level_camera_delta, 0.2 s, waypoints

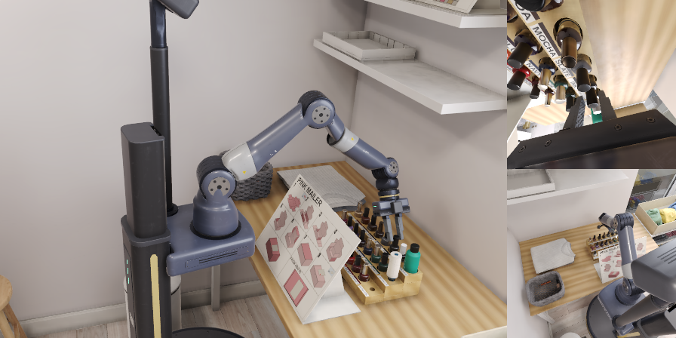R 501 896 1386, 17 85 -50, 95 0 31, 28. Base. Camera 1034, 2 44 90, 100 -4 0

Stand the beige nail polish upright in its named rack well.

R496443509500500501500 B500500500
